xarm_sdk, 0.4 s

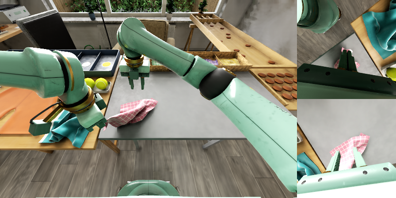R 549 51 880, -1 0 -100, -5 -100 0, 37. L 361 164 887, 0 0 -100, 75 66 0, 2. Base. Head 0 52. Camera 216 0 1206, 62 0 -78, 0 -100 0
right.set_servo_cartesian([549.0, 50.7, 880.3, -179.9, 0.4, -3.0])
right.set_gripper_position(285)
left.set_servo_cartesian([360.8, 163.9, 886.9, -179.9, 0.0, 131.1])
left.set_gripper_position(12)
base.move(0.0, 0.0, 0.0)
head.move(-0.1, 51.6)

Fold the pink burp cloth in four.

right.set_servo_cartesian([528.3, 82.2, 875.8, -179.9, 0.0, 10.8])
left.set_servo_cartesian([356.2, 167.6, 898.1, -179.9, -0.1, 131.1])
left.set_gripper_position(21)
base.move(-0.1, 0.1, 0.0)
head.move(-0.2, 51.6)
